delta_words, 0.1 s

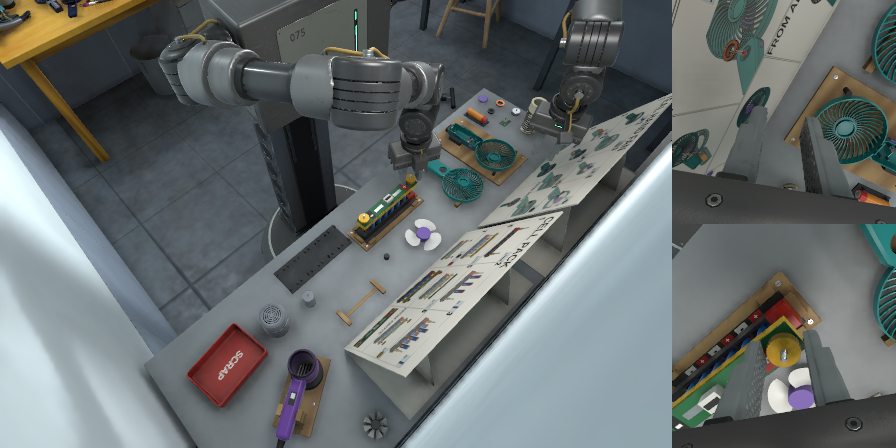R 133 829 638, 0 100 0, 96 0 27, 31. L 444 782 661, 0 100 0, -86 0 51, 28. Base. Camera 924, -5 85 52, 100 6 0

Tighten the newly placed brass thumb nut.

R right 0 ccw 31 close 3 L right 0 B500500500
